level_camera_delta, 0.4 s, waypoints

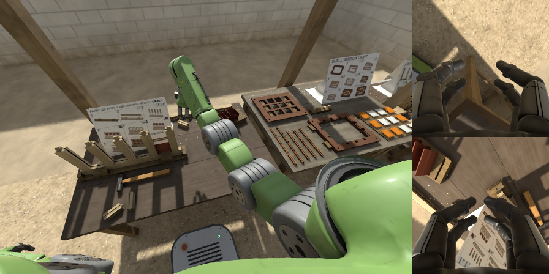R -91 536 542, 0 100 -1, -36 -1 -93, 12, tips 18 -14 147, 18 14 147, -18 14 146, -18 -14 147. L -719 784 -40, -15 99 1, -85 -13 51, 50, tips 18 33 147, 18 -33 146, -18 -33 146, -18 33 147. Base. Head -14 53. Camera 1539, 0 80 61, 100 0 0

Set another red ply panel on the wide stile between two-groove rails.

R621561527501553500501t500500500i500500500m500500500r500500500 L500500500t500500500i500500500m500500500r500500500 B500500500
